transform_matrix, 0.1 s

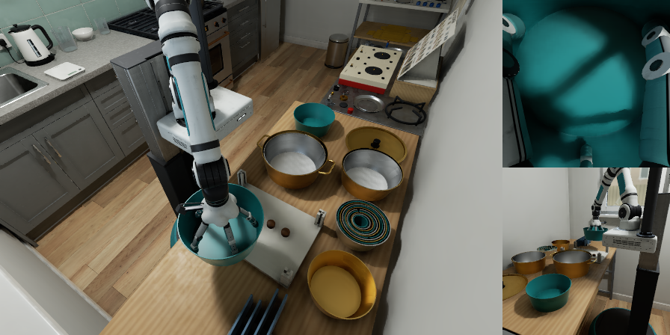R 397 -241 167, 0 -1 -100, 16 99 -1, 158, tips 0 -99 139, 92 -29 145, 55 76 146, -55 76 145, -90 -29 146. Base. Camera 706 -472 835, -43 52 -74, 79 61 -3
matrix: -0.986 0.164 0.001 0.397 0.164 0.986 -0.006 -0.241 -0.002 -0.005 -1.000 0.167; gripper: 0.158; thumb: 0.000 -0.099 0.139; index: 0.092 -0.029 0.145; middle: 0.055 0.076 0.146; ring: -0.055 0.076 0.145; little: -0.090 -0.029 0.146
base: 0.000 0.000 0.000

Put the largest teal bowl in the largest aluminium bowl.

matrix: -0.987 0.163 0.002 0.401 0.163 0.987 0.002 -0.188 -0.002 0.003 -1.000 0.168; thumb: 0.000 -0.119 0.126; index: 0.121 -0.040 0.120; middle: 0.075 0.101 0.121; ring: -0.074 0.103 0.120; little: -0.122 -0.039 0.119
